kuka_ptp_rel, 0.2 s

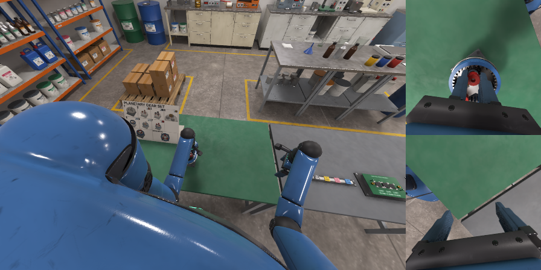R joints -4 21 94 3 -112 97, 561 -170 210, 6 6 -100, 100 -2 6, 94. L joints 19 -2 105 0 -104 48, 406 327 109, 0 0 -100, -92 39 0, 26. Torso joints 811. Base. Camera 92 39 907, 50 31 -81, 53 -85 0

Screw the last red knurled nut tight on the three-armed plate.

L: PTP_REL {A1 0.04, A2 -0.08, A3 0.08, A4 0.05, A5 0.08, A6 -23.41}
L: GRIP(21.1)
